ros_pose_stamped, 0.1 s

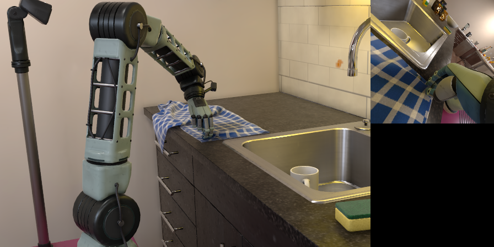R 611 157 925, 0 1 -100, -1 -100 -1, 0, tips 14 36 103, 20 48 105, 5 46 104, -9 36 47, -18 35 43. Camera 120 -1283 1328, 28 93 -23, 95 -30 -6
pose: {position: {x: 0.6106, y: 0.1572, z: 0.9252}, orientation: {x: -1.000, y: 0.003, z: -0.002, w: 0.004}}
gripper: {position: 0.0000}
thumb: {thumb_x: 0.0136, thumb_y: 0.0357, thumb_z: 0.1027}
index: {index_x: 0.0195, index_y: 0.0480, index_z: 0.1045}
middle: {middle_x: 0.0051, middle_y: 0.0461, middle_z: 0.1044}
ring: {ring_x: -0.0088, ring_y: 0.0359, ring_z: 0.0469}
little: {little_x: -0.0182, little_y: 0.0355, little_z: 0.0428}

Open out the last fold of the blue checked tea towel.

pose: {position: {x: 0.6115, y: 0.1571, z: 0.9277}, orientation: {x: -1.000, y: 0.003, z: -0.002, w: 0.004}}
thumb: {thumb_x: 0.0136, thumb_y: 0.0427, thumb_z: 0.1007}
index: {index_x: 0.0189, index_y: 0.0435, index_z: 0.1032}
middle: {middle_x: 0.0050, middle_y: 0.0427, middle_z: 0.1031}
ring: {ring_x: -0.0090, ring_y: 0.0361, ring_z: 0.0466}
little: {little_x: -0.0179, little_y: 0.0355, little_z: 0.0429}
